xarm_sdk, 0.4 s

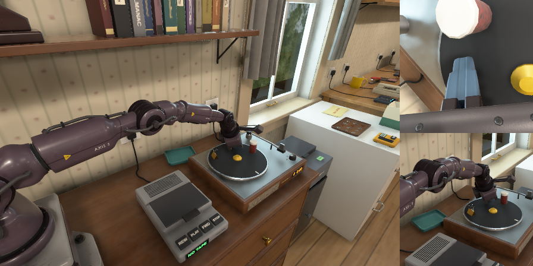R 677 62 92, 51 5 -86, -55 -75 -37, 0. Camera 125 -408 552, 53 69 -49, 79 -61 0
arm.set_servo_cartesian([677.3, 62.3, 92.0, -156.7, -20.7, -45.2])
arm.set_gripper_position(0)

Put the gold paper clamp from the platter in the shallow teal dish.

arm.set_servo_cartesian([656.7, 68.0, 135.2, -162.1, -22.1, -38.5])
arm.set_gripper_position(470)
